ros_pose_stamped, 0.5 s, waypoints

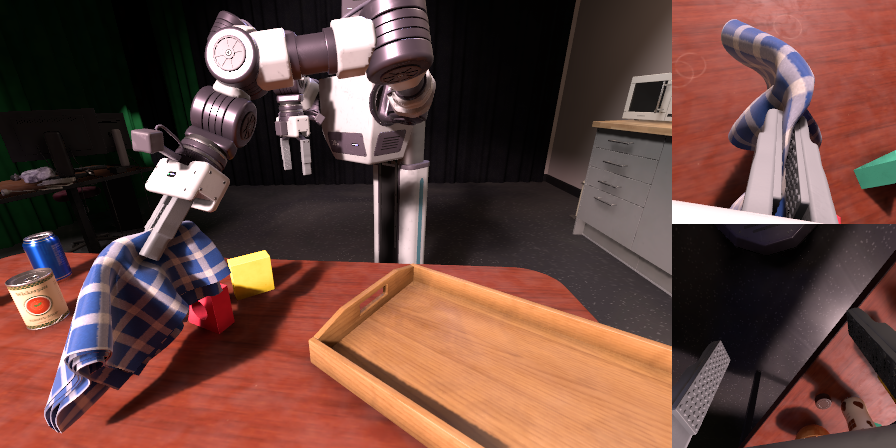R 308 4 217, 0 0 -100, 0 100 0, 104. L 725 362 205, 66 23 -72, 34 -94 1, 6. Camera 719 794 373, -52 -77 -35, -82 58 -5
right_pose: {position: {x: 0.3084, y: 0.0039, z: 0.2172}, orientation: {x: 0.001, y: -1.000, z: 0.000, w: 0.001}}
right_gripper: {position: 0.1040}
left_pose: {position: {x: 0.7248, y: 0.3623, z: 0.2048}, orientation: {x: -0.913, y: -0.162, z: -0.371, w: 0.062}}
left_gripper: {position: 0.0060}

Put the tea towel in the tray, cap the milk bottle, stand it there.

right_pose: {position: {x: 0.3086, y: 0.0039, z: 0.2173}, orientation: {x: 0.001, y: -1.000, z: 0.000, w: 0.000}}
left_pose: {position: {x: 0.5605, y: 0.4563, z: 0.2753}, orientation: {x: -0.869, y: -0.128, z: -0.474, w: 0.066}}
left_gripper: {position: 0.0050}
